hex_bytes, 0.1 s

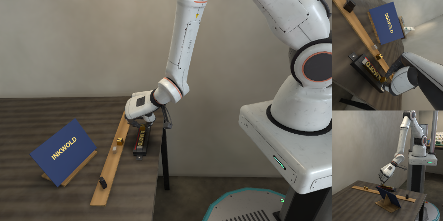R -129 603 794, 0 88 48, -100 -3 7, 4, tips 22 49 177, 23 86 178, 9 64 89, -15 60 80, -31 60 72. Camera 663, -3 56 83, 100 5 0

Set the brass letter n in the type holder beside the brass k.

8147FB81B80780080CFFF800800800800800800800800800800800800800800800
